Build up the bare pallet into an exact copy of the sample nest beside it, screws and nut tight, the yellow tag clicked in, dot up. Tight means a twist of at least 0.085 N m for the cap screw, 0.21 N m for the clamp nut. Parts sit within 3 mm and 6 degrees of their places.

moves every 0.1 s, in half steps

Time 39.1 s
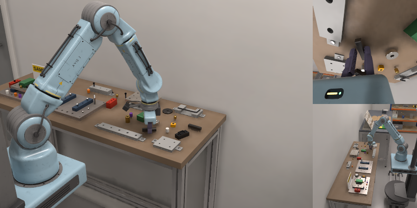C526 R491684571500600500493500600019e455565542

hold
hold
hold
hold
hold
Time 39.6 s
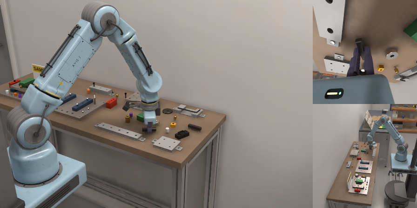C526 R491684571500600500493500600010e455565542

hold
hold
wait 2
R499488498
R498474501
R497458510
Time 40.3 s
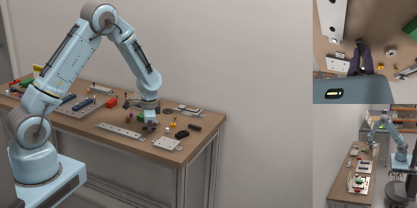C526 R491681571500600500493500600010e453564541

R496448523
R492448540
R491454553
R490468562500488500500
R488484561500474500500
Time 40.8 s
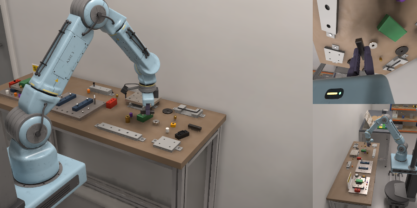C526 R489669582500600500489500599010e446560543

R487494559500468500500
R484498558500466500500
R486500557500466500500
R486500557500468500500
R487500559500468500500
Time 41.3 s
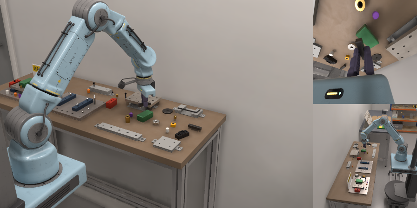C526 R486668596500600500462500592010e446564550

R487498559500466500500
R485500560500466500500
R483500560502468499500e507522523
R482500559502468499500
R486498557500468500500
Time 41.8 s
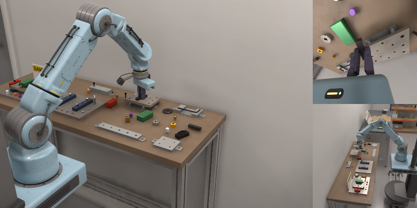C526 R481668614500600500433500574010e447570556

R486498557500466500500
R486500557500468500500
R486502557500472500500
R490508556500478500500
R493514552502488499500
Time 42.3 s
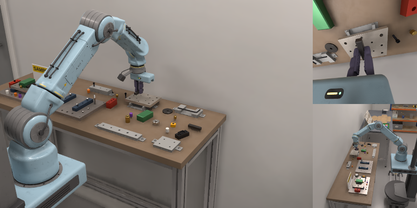C526 R477668628500600499416500554010e448578565

R495518547
R497520536500500500500
R498522522
R500518511
R501512504
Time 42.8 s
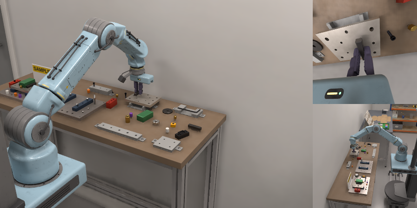C526 R476674638500600499414500552010e448586572

hold
R499502498
hold
hold
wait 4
R503500501
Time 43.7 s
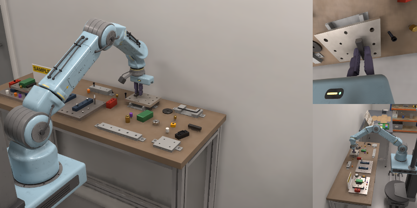C526 R477674638500600500414500552010e448586572

R503502501
R501506502
R500508500
R500506500
R500506500
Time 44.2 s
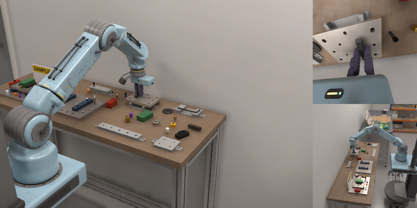C526 R477676638500600500414500552010e448587572

R500504500
R500504500
hold
hold
R500500500
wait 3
R500500500
R500502500
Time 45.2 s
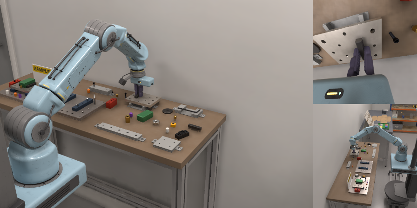C526 R477677638500600500414500552010e449587572

R500506500
R500508500
R500506500
R500504500
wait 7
R500502500500500500514
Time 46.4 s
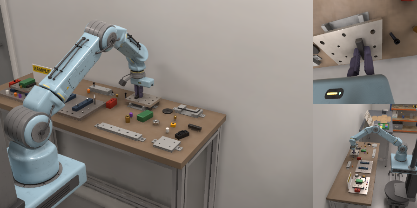C526 R477678638500600500414500552010e449588573

R500500500500500500509
hold
R498500501
hold
hold
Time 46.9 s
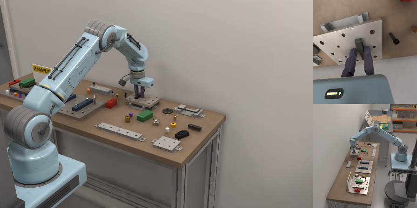C526 R477678639500600500414500552019e449587573

R500494500
R499488498
R500478500
R500472500
R500468500
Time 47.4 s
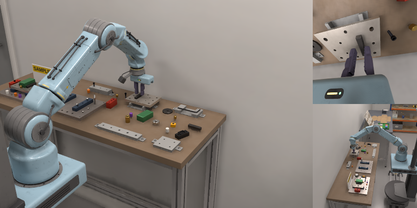C526 R477673638500600500414500552019e448585572

R500468500
R501480502
hold
hold
hold
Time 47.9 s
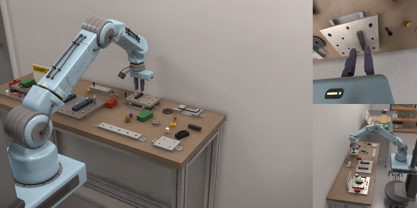C526 R477669639500600500414500552019e447584571

R514498486
R530494473
R546490458500502500500
R553492453500508500500
R550494452500518500500
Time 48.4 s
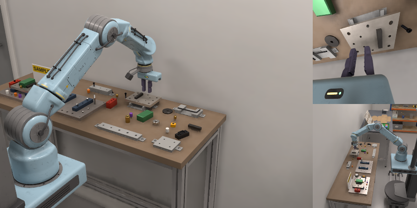C526 R487667629500600500417500555019e451581566

R543498457500528500500
R538500461500534500500
R537502462500534500500
R535504463500534500500
R534502461500534500500
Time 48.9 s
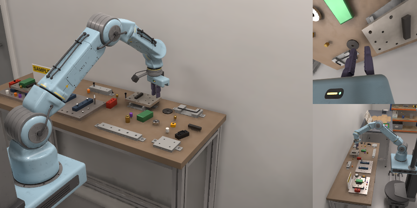C526 R497668619500600500438500578019e454579560

R536502460500534500500
R538500459498534501500e518498480
R538502461498534501500
R538504461500534500500
R537504462500534500500
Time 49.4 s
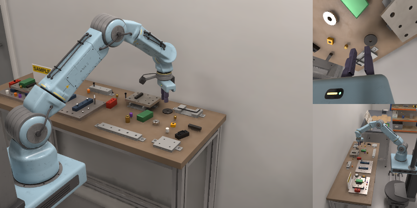C526 R507668608500600500466500594019e458578556

R537504462500534500500
R537504462500532500500
R538502461500532500500
R537500462500534500500
R535500463500534500500
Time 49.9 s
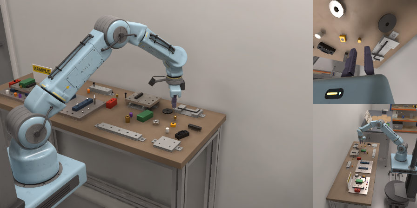C526 R517669598500600500498500600019e462579552

R534500461500534500500
R534500461500534500500
R535502463500534500500
R535504463500534500500
R535506463500534500500
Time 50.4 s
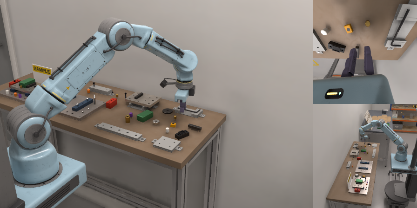C526 R526669588499600500527500596019e465580549

R532506466500530500500
R529508469500522500500
R524512473500516500504
R522518479500512500500
R520520481500510500500
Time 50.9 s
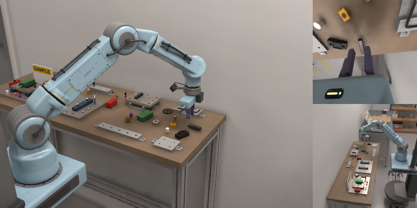C526 R534673580499600500547500588023e469583547

R520520481500510500500
R519520482499510498500
R516516485499508498500
R512510491500506500500
R507506495500504500503
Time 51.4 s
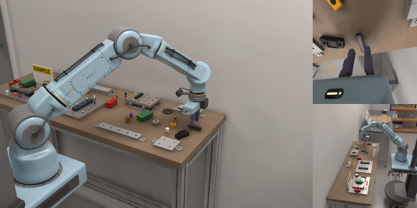C526 R538677576500600500553500585023e473587546

R502504499500502500503
R500500500500500500497
hold
hold
hold
hold
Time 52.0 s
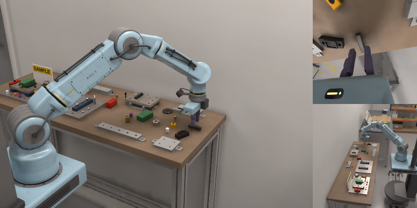C526 R538677576500600500554500584022e473587546

R499504498500504500500
R499506498500506500500
R499512498500506500500
R499518498500504500500
R500524500
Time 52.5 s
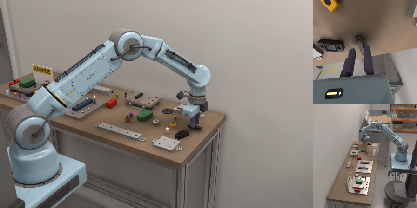C526 R538680575500600500557500582022e473588547

R500522500
R500518500
R502512499
R501508497
R499502498
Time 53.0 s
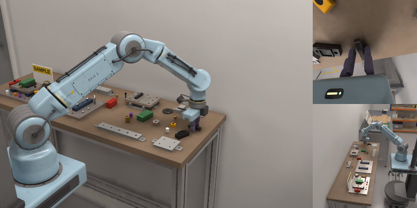C526 R538684575500600500557500582022e475590547

hold
hold
R500500500500500500478
hold
hold
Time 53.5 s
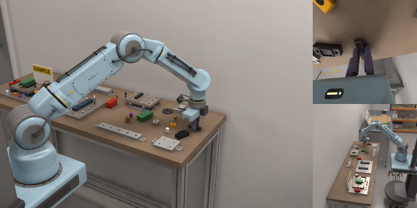C526 R538684575500600500557500582011e474590547

hold
hold
hold
hold
hold
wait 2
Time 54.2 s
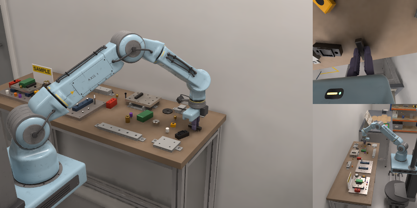C526 R538684575500600500557500582010e474590547

R500488500
R498476501
R492460507500498500500
R485452517500492500500
R474452527500480500500
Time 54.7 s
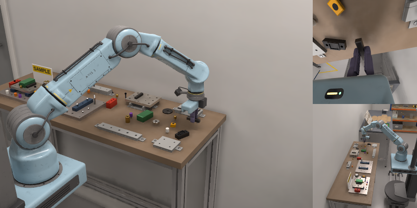C526 R536675577500600500553500585010e472586547

R465460536500472500500
R462472539498468501500
R463482538500468500500
R467492537500468500500
R470496533500468500500
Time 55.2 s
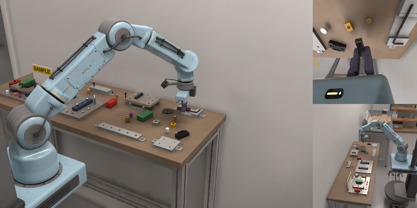C526 R526669588500600500525500597010e465580549

R471498535500468500500
R471498535500468500500
R472498537500468500500
R472500537500466500500
R472502537501466502500
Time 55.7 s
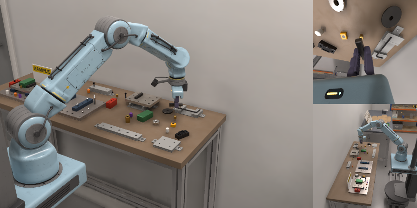C526 R518669598500600500494500600010e462579552

R469502536500468500500
R471500535500468500500e496500506
R471498535500468500500
R473498534500468500500
R469498536500468500500
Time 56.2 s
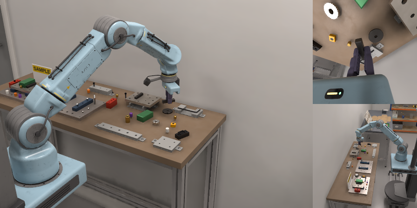C526 R510669607500600500464500593010e461580555

R471498535500466500500
R475498534500468500500
R471498535500468500500
R471498535500468500500
R471498535500466500500
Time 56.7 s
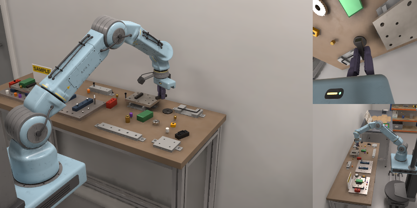C526 R502669617500600500437500578010e458581559

R473500534500468500500
R469500536500468500500
R469500536500468500500
R471500535500470500500
R471504535500472500500
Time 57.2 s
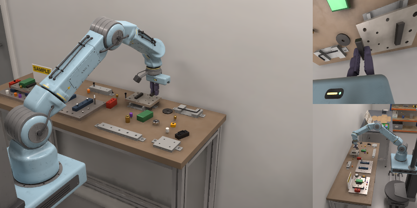C526 R495669625500600499418500558010e456583563

R468510534500482500500
R469516530
R474520521
R484520513
R493516505
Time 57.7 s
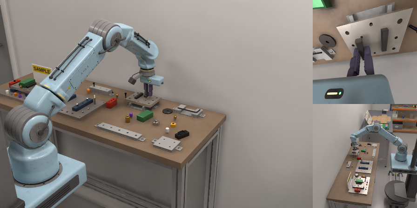C526 R488673632500600499414500551010e454586568

R498512501
hold
R500502500
hold
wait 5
R499502498
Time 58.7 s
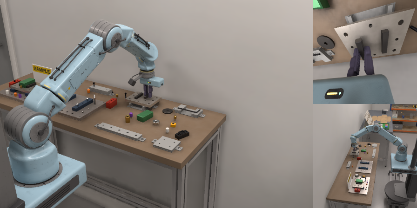C526 R488675632500600499414500551010e454587568

R497506499
R497506499
R497508499
R500508500
R500506500
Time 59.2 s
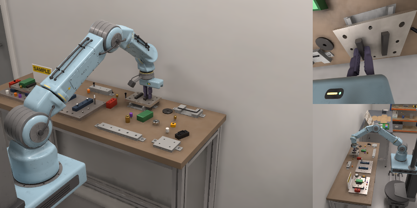C526 R487677632500600500414500551010e454587568

R500506500
hold
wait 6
R499502498
R499504498
R499506498
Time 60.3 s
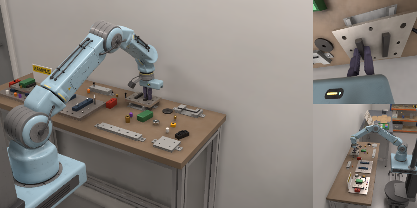C526 R487677632500600500414500551010e454587569

R498506501
hold
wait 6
R498502501500500500514
R498500501500500500507
hold
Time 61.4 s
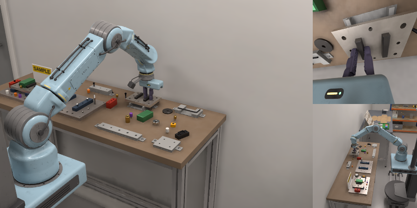C526 R487678632500600500414500551017e454587569

R498498501
R500492500500500500504
R500486500500500500508
R500482500
R498480501500500500514
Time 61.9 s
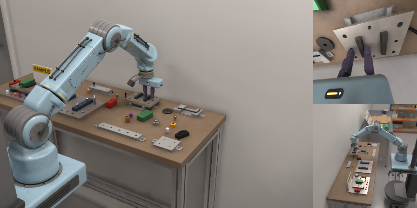C526 R487675632500600500414500551025e453586568

R491482506
R482486509500500500526
R470492516
R461498522500500500524
R459502523
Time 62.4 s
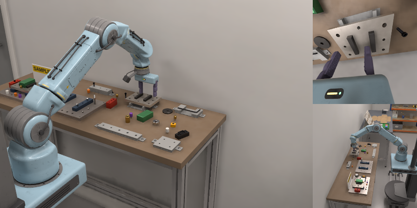C526 R481672635500600500414500551068e450584570

R467504520
R481506512
R493508505
hold
hold
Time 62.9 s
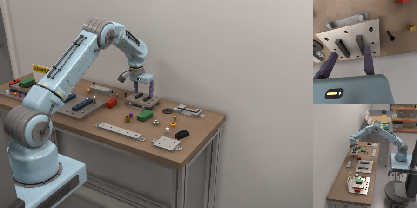C526 R476673638500600500414500551070e447585572

hold
R500500500
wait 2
R500502500
R500506500
R500510500
R501512502
R501514502
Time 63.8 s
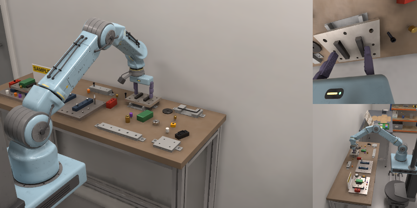C526 R476675638500600500414500551070e448586572

R501514502
R500512500
R502508499
R502504499
R504502500
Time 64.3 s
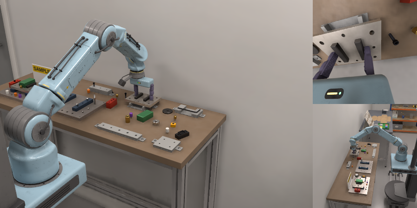C526 R476678638500600500414500551070e448587573

R503502501500500500460
R502502499500500500460
R500502500500500500460
R500502500500500500460
R500502500500500500460
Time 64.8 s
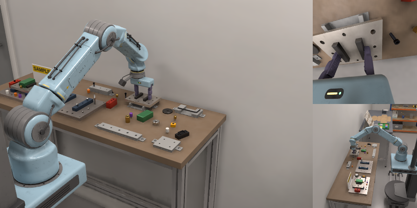C526 R477677638500600500414500551058e448587573

R500502500500500500460
R500502500500500500460
hold
hold
R498504501
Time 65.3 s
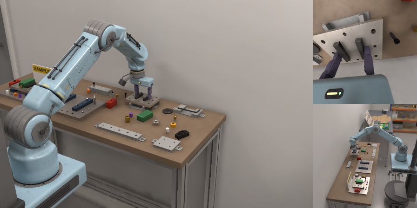C526 R477677638501600500414501551056e448587573

hold
hold
hold
hold
hold
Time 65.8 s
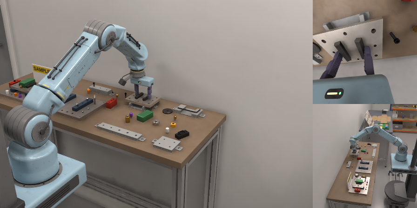C526 R477677638501600500414501551056e448587573

hold
hold
hold
hold
hold
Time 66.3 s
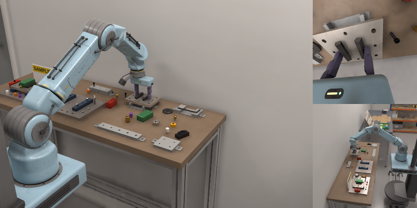C526 R477677638501600500414501551055e448587573

hold
hold
hold
hold
R494522502501500508471
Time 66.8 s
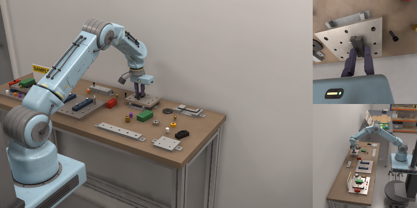C526 R477675638503600499414503551020e447586573

hold
R496524501
hold
hold
hold
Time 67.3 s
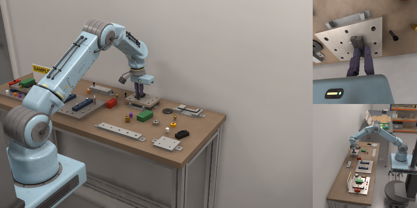C526 R477675638501600499414502552011e448586573

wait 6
R496524501
R496522501
R494518500
R494516500
R494514500
hold
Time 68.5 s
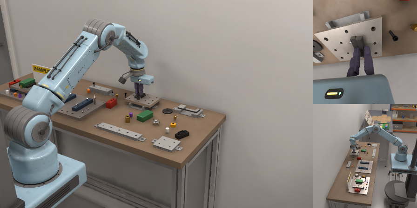C526 R477675638501600500414501552011e448586572

R496512500
hold
hold
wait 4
R496510500
R496508500
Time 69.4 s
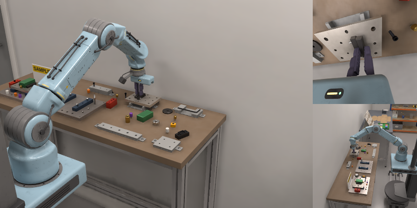C526 R477675638501600500414501552010e448586572

R496506501
R496504501
R496502501
R496502501500498500514
R498502501500498500503
